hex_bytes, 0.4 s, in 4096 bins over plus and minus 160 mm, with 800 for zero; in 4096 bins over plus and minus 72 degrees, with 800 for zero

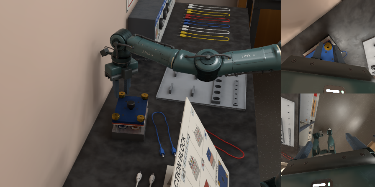R 781 562 1644, 0 100 0, 94 0 35, 110. L -56 790 1292, 0 100 0, 82 0 57, 33. Base. Camera 889, 1 52 85, 100 -2 0

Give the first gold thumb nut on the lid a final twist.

8008008008008008000007FC7FD7FF8008017FAE53800800800
